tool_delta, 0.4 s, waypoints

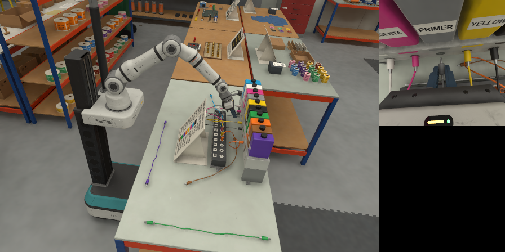R 351 929 1308, 50 86 -6, -12 0 -99, 13. Base. Camera 1066, 4 62 78, 100 -7 0

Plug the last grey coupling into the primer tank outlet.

R503501501500500500487 B500500500
